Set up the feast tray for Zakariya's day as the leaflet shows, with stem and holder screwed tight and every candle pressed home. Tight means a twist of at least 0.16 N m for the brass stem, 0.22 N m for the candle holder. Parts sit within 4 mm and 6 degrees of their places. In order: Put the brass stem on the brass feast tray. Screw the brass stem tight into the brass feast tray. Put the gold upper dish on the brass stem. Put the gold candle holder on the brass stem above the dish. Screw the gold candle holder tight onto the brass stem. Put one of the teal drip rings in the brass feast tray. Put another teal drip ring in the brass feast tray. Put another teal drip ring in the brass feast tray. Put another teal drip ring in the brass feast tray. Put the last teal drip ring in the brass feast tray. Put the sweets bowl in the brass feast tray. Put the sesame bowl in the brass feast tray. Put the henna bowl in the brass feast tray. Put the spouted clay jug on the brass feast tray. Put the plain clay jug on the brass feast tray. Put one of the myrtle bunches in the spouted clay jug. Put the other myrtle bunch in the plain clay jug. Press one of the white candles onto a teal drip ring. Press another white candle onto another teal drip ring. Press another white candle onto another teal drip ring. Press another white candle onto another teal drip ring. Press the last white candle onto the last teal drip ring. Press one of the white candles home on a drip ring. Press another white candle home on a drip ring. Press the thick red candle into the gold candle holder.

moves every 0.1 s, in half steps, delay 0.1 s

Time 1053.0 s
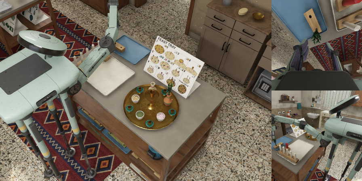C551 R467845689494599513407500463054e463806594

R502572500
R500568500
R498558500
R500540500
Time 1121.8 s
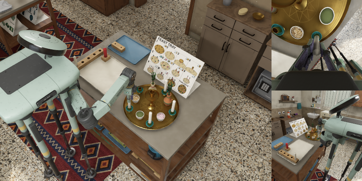C551 R500861522500600500476500403018e444815453

hold
R500486500
R500474500
R500468500
R500470500
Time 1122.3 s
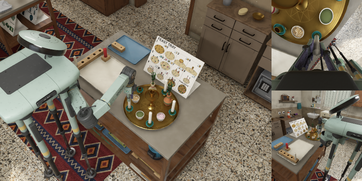C551 R500858522500600500476500403018e444814453

R500480500
hold
hold
hold
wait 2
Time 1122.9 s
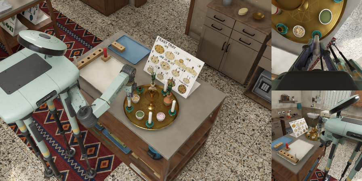C551 R500854522500600500476500403018e444812454

hold
R500502500
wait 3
R500502500
R500506500
R500510498
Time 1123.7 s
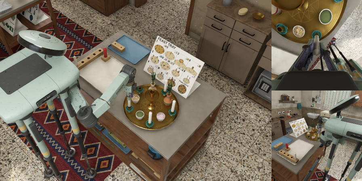C551 R500855522500600500476500403018e444812454

R500512498
R500512500
R500512502
R500510502
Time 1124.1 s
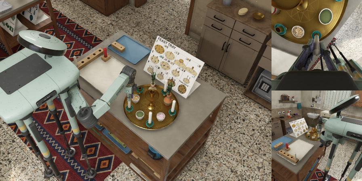C551 R500857521500600500475500403018e444814453

R500510500
R500510500
R500512500
R500512500
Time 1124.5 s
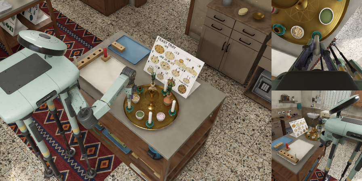C551 R500859522500600500476500403018e444815453

R500512498
R500510498
R500510500
R500512502
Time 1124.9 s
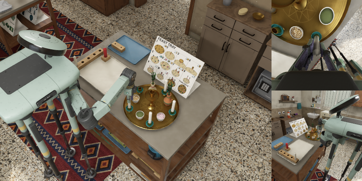C551 R500862521500600500475500403018e444816453

R500512500
R500514500
R500518500
R502500500
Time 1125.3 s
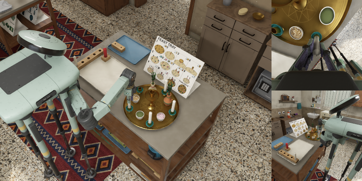C551 R500863521500600500475500403018e444817452

R500498500
hold
hold
hold
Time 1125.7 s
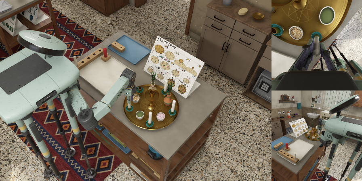C551 R500863521500600500476500403018e444817452

hold
R500492500
hold
hold
hold
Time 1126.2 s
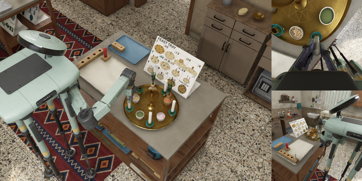C551 R500862521500600500475500403018e444816453

R500500500
R500498500
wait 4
R500498500
hold
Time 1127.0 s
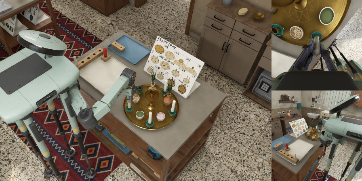C551 R500862521500600500476500403018e444816453

hold
hold
hold
R500498500
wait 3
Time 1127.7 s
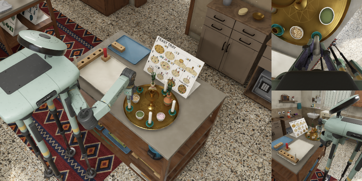C551 R500862521500600500476500403018e444816453

hold
R500498500
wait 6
R500486500
R500472500e490468501
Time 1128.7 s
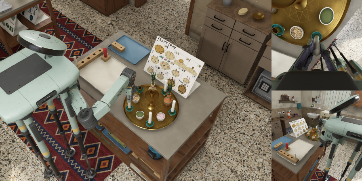C551 R500861521500600500476500403018e444816453

R500468500e485450507
R500470500e488460505
R500482500e494482502
hold
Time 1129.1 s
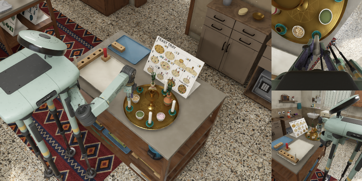C551 R500855522500600500476500403018e442808454

hold
hold
R500504500
R500508500
R500512500
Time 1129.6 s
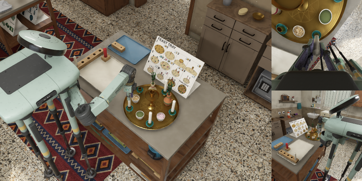C551 R500855521500600500475500403018e442808454

R498512500
R498512500
R500510500
R500510500
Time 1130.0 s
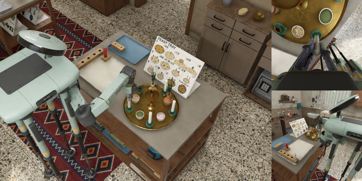C551 R500857521500600500476500403018e442809454

R500510500
R500512500
R500512500
R500512500
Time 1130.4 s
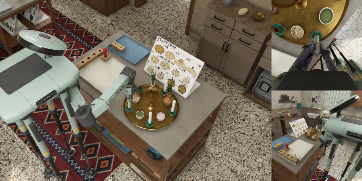C551 R500860521500600500476500403018e442810453

R500512500
R500510500
R500510500
R500512500
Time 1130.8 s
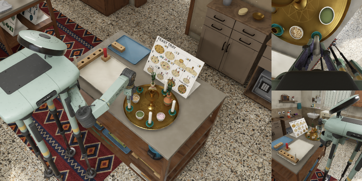C551 R500862521500600500476500403018e442812453

R500512500
R500514500
R500518500
R500522500
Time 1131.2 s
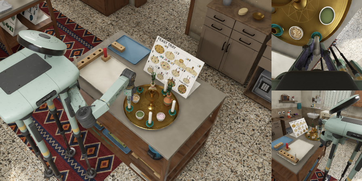C551 R500863521500600500476500403018e442812453

R498524500
R500520500
R500516500
hold
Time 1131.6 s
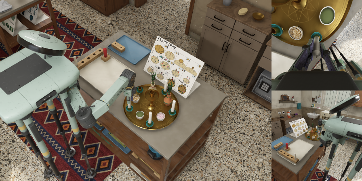C551 R500864521500600500476500403018e442813453

hold
R500508500
R500502500
hold
hold
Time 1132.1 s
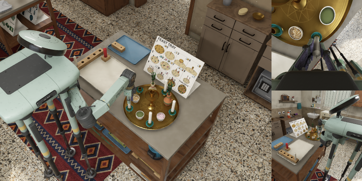C551 R500864521500600500476500403018e442813453

hold
R500500500
R500498500
hold
hold
R500498500500500500514
R500498500500500500513
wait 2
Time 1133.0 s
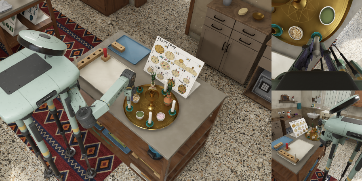C551 R500864521500600500476500403023e442813453

hold
hold
R498490500
R500470500
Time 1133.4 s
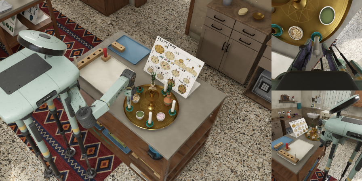C551 R500864521500600500476500403031e442813453

R500444500
R500422500
R496414506e495456512
R485422515e493458511
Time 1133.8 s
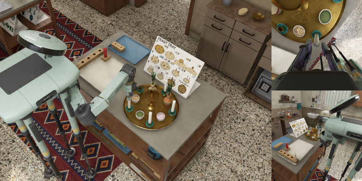C551 R500851521500600500476500403031e442808454

R467438531e495462512
R446454552e507478513
R428466568e519492512
R424478572e527496516
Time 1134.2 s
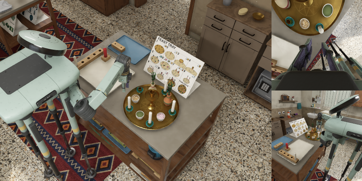C551 R491838530500600500476500403031e442800457

R422486576502500502500e529492518
R420490576e536490525
R417492578e545490534
R420494576e559496543
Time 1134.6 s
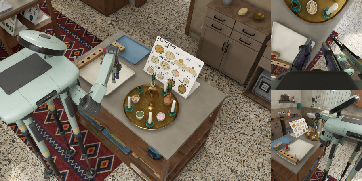C551 R474835546501600500476500403031e448798461

R420496576e566496553
R419498578e577500568
R420498576e576494580
R417500578e578494597
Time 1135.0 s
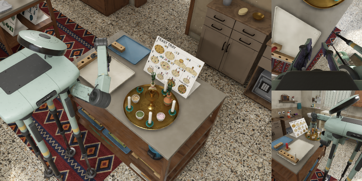C551 R457834562501600500476500403031e461796473

R417500578e575492610
R419500578e555478613
R422502576e545476620
R420502576e547492638
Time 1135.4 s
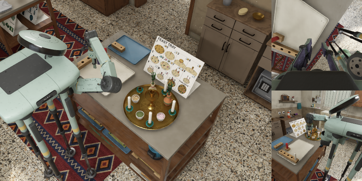C551 R440834578501600500476500403031e475792495

R419504578e544504654
R417504578e533512663
R420506576e515514660
R419506578e498512654
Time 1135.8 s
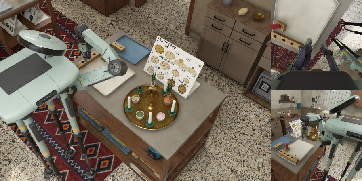C551 R423834594500600500476500403031e484791527

R422510576e481508641
R420514576e471514640
R422520574e462508621
R428528570e459516609
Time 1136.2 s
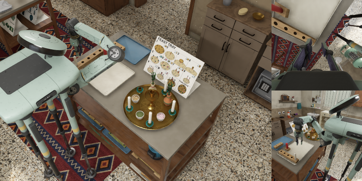C551 R406836610500600500476500403031e480793559

R441538557e466530594
R459548541
R478544522
R491532507
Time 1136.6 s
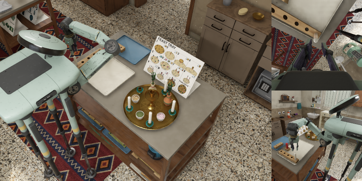C551 R394845621500600500476500403031e473798578

R500520502
R502512502
hold
hold
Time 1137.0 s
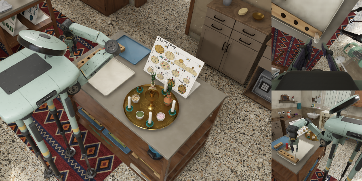C551 R394849622500600501476501403031e473800579

hold
R502514500
R502532500
R502550502
R502558502
